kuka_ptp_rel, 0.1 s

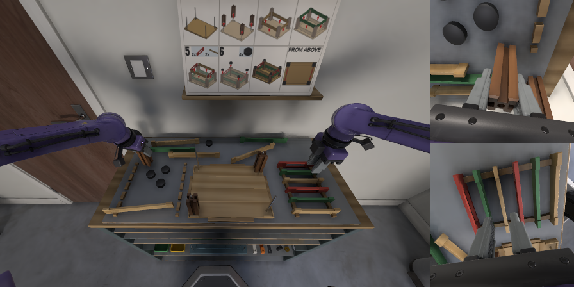R joints 158 60 18 112 -40 -88 -34, 452 -360 132, 0 0 -100, -100 2 0, 26. L joints 135 52 33 105 -63 -56 42, 563 293 88, 33 -8 -94, 23 97 0, 36. Torso joints 754. Base. Camera 131 -1 590, 69 -1 -72, -1 -100 0

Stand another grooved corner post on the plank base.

R: PTP_REL {A1 -0.18, A2 -0.01, A3 0.03, A4 0.01, A5 -0.14, A6 0.16, A7 -0.02}
L: PTP_REL {A1 1.34, A2 0.56, A3 0.70, A4 0.69, A5 1.16, A6 -1.94, A7 0.16}
L: GRIP(25.5)
SET_torso({t1 1.0})
